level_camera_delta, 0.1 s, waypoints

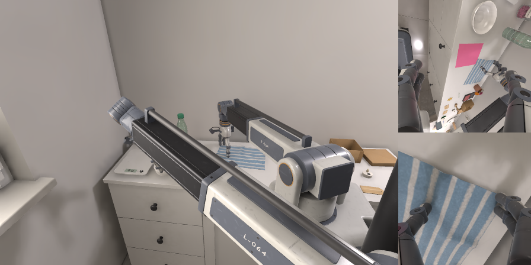R 108 660 1086, -1 100 5, -17 -5 98, 100, tips 0 -62 145, 12 55 147, -12 56 147. L -154 439 728, 29 83 47, -8 -47 88, 126, tips 0 75 145, 12 -74 147, -12 -74 147. Camera 1478, -2 46 89, 100 5 0

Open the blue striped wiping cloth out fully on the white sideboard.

R500501504501500500509t500496501i500506500m500506500 L500500500
